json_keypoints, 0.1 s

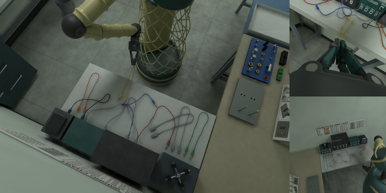R 354 -414 33, 81 -35 -47, -40 -92 0, 3. Base. Camera 983 -580 1175, -30 13 -95, 34 94 2
{"arm": {"points": [256.7, -371.3, 89.9, 358.4, -403.2, 33.5, 349.4, -423.9, 33.5]}, "base": [0.0, 0.0, 0.000]}

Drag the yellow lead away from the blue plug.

{"arm": {"points": [248.2, -367.6, 87.5, 351.1, -398.4, 33.1, 343.5, -417.0, 33.1]}}
